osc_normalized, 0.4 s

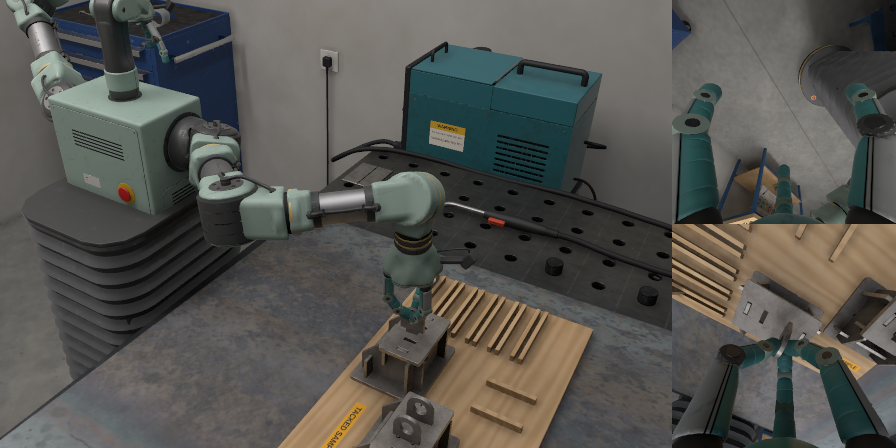R -55 -717 168, 10 0 -99, -99 3 -10, 1, tips 0 -12 146, 6 4 145, -5 4 145. L 347 289 330, 0 0 -100, 0 -100 0, 142, tips 0 82 147, 71 -41 147, -71 -41 147. Base. Camera -881 -1074 911, 72 44 -54, 53 -85 0

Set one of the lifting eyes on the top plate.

[-0.003, -0.001, -0.007, 0.008, 0.002, -0.006, 0.92, 0.000, 0.000, 0.000, 0.000, 0.000, 0.000, 0.000, 0.000, 0.000, 0.000, 0.000, 0.000, 0.000, 0.000, 0.000, -1.00, 0.000, 0.000, 0.000, 0.000, 0.000, 0.000, 0.000, 0.000, 0.000, 0.000, 0.000, 0.000]
